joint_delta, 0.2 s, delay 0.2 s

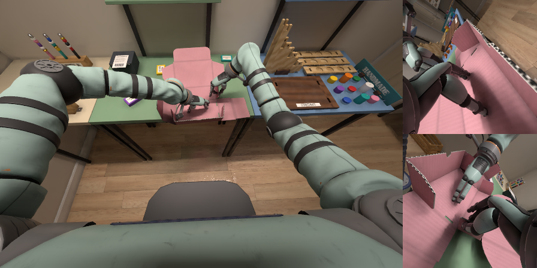R joints 58 15 -10 58 91 -110 -36, 589 -104 56, 7 -5 -100, -2 100 -5, 15, tips 13 31 103, 17 75 108, 5 43 106. L joints 88 35 -102 85 79 -24 9, 529 -7 12, 20 4 -98, -26 97 -2, 80, tips 11 8 104, 16 -85 105, 3 -84 105. Torso joints 240. Base. Camera 126 -3 545, 45 -3 -89, -4 -100 1

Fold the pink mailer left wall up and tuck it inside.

R398495509651448529490485t503510496i500500501m499491496 L493493495486508506485497t502498501i501500500m500499500 B500500500
